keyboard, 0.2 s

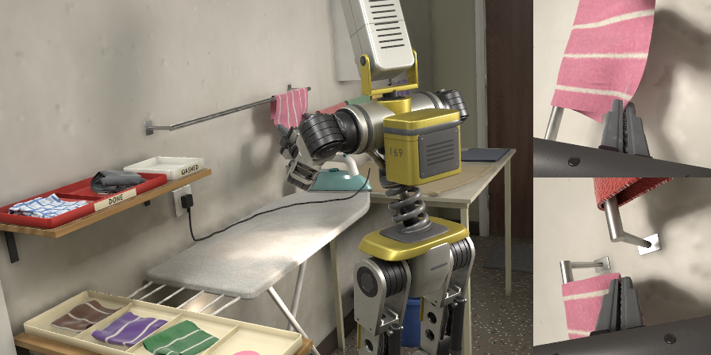R 123 345 2357, -45 -40 80, -38 89 24, 2. L 15 352 2184, -40 -47 79, -44 85 28, 2. Base. Camera 1513, -2 24 97, 99 10 0

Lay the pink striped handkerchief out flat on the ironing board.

R> d7 r5 s5 k1 e1 l1 x2 L> d9 r9 s5 k1 l2 x1
